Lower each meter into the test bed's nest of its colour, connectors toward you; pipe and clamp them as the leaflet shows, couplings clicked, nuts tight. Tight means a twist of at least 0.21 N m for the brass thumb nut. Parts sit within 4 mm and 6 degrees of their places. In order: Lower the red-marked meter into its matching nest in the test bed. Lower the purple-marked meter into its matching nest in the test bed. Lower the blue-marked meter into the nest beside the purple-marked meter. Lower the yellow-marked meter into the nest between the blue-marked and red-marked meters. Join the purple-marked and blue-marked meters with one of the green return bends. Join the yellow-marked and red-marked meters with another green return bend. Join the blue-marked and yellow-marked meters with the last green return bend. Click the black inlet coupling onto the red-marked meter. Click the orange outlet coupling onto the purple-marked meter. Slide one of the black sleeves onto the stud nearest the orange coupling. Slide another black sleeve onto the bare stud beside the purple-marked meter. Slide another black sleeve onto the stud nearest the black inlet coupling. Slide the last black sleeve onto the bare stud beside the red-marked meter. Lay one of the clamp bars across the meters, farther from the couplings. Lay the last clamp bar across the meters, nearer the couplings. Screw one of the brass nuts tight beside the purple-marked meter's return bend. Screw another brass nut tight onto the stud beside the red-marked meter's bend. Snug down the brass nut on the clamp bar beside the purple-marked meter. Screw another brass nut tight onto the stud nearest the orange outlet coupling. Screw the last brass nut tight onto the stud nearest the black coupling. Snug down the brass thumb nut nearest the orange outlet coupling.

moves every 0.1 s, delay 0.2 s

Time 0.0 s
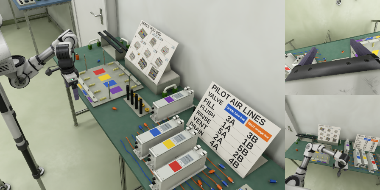C540 R412699495500600500446500584110e393669579

hold
R500497500
R500491500e500491500
R500482500e500482500
R500475500e500476500
R500472500e499475499
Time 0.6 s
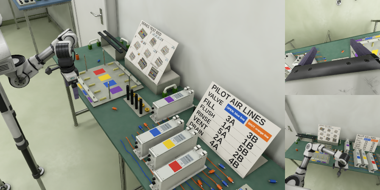C540 R412697495500600500446500584110e393667579

R500476500e500477499
R500479500e500478500
R500483500e501480501
R500489500e501486501
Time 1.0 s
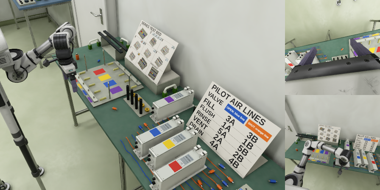C540 R412686495500600500446500584110e393657579

hold
hold
hold
hold
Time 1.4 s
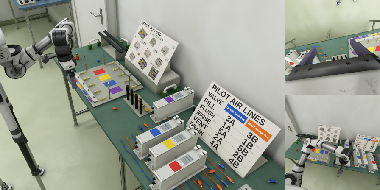C540 R412683495500600500446500584110e393652579

hold
B501498500
B503495500
B506490500
B509485500
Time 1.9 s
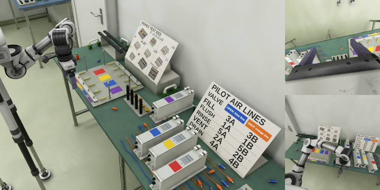C540 R412682495500600500446500584110e394652579

B513479500
B515475500
B518471500
B520467500
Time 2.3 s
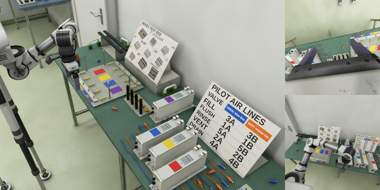C540 R418682492500600500446500584110e400652576

B522464501
B523461501
B525459500
B526456500
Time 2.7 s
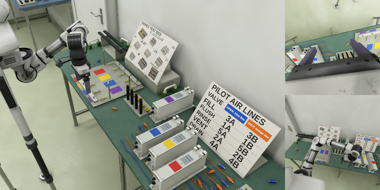C540 R432682485500600500446500584110e413652570

B527455500
B528454500
B528454500
B528455501
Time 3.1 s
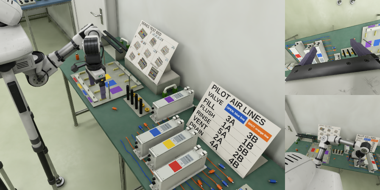C540 R451682476500600500446500584110e432652561

B527456501
B526457500
B525459500
B523461500
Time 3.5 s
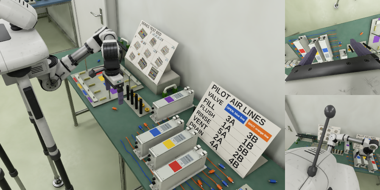C540 R470682467500600500446500584110e452652551

B521464500
B519468500
B517472500
B515476500
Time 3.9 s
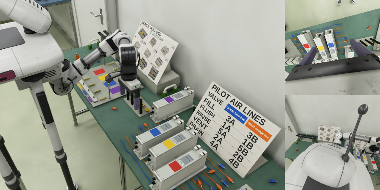C540 R489682458500600500446500584110e472652541

B512481500
B509486500
B506491500
B503495501
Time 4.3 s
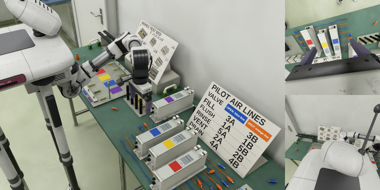C540 R498683453500600500446500584110e479652538

hold
hold
hold
hold
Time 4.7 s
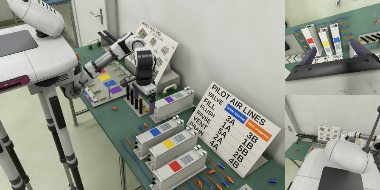C540 R501682453500600500446500584110e482652537

hold
R503496498500494500470
R506493496500487500500
R512500492500477500500
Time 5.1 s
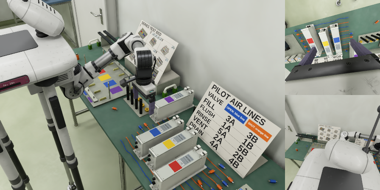C540 R501682453500600500445500584110e482652537

R517510489500469500500e507504489
R520517487500462500500e510508487
R521520486500458500500e514514486
R522519486500457499500e511509486
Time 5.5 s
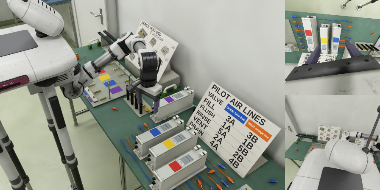C540 R507685448499600500415500553080e484651532

R522520486500457500500
R522520486500457500500e508508486
R522519486500457499500e510512485
R522520486500457499500
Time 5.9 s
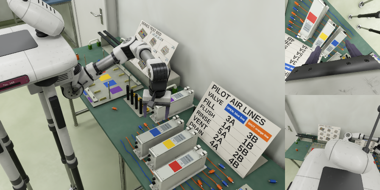C540 R516692443499600500400499501080e487653527

R522520486500457499500
R521519486500458499500e505505485
R521519486500458499500e509514483
R522520485499457500500e509514482
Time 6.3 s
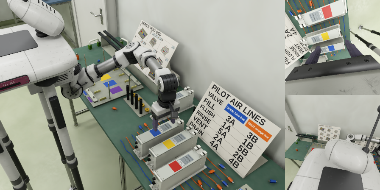C540 R524700437500600501417500444080e490656520

R522520485499457500500e507510481
R522520486500457499500
R522521486500457499500
R522524486500457499500
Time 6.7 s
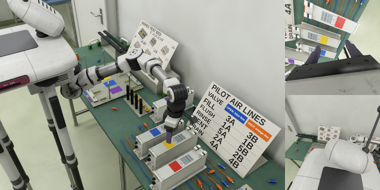C540 R533708431499600500465500406080e493661513

R521528486500458499500
R520535487500461499500
R518539489500465500500
R513538492500475500500
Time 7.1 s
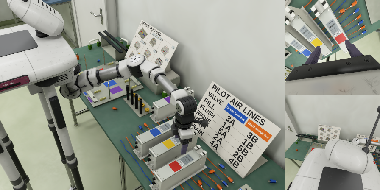C540 R542719425500600500524500403080e495665504

R507532495500485499500
R503523498
R501515500499498500500
R501508500
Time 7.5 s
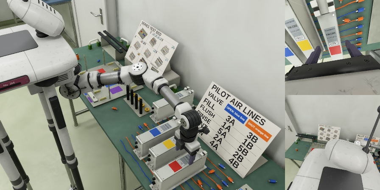C540 R547733422500600501554500416080e497672498

R500503500
hold
hold
R499506500
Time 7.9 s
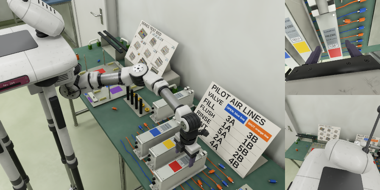C540 R547736422500600500554500416080e498674498

R498514499
R498519499
R499520499
R500520500
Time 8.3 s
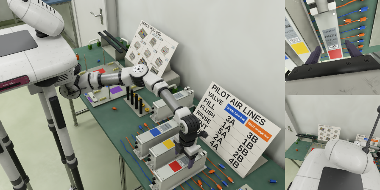C540 R547740422500600500554500416080e498675499

R500520500
R500517500
R500511500501500499500
R500505500
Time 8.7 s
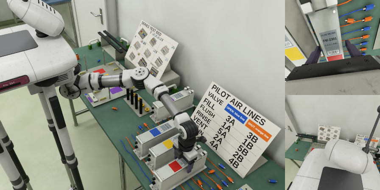C540 R547748422500600500554500416080e499679499

R499502500500500500500
hold
R500500500
R500500499500500500460
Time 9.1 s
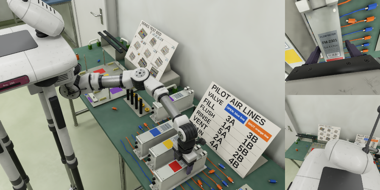C540 R546750422500600500554500416080e499680498

R500500499500500500460
R500500500500500500460
R500500501500500500460
R500500500500500500460
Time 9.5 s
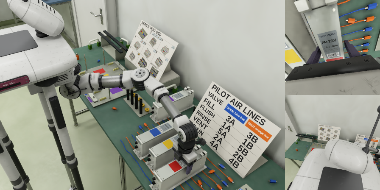C540 R546750422500600500554500416067e499680498

R500500500500500500490
R500498500500500500490
R500487500500500500490
R500473500
R500451500
R500433500
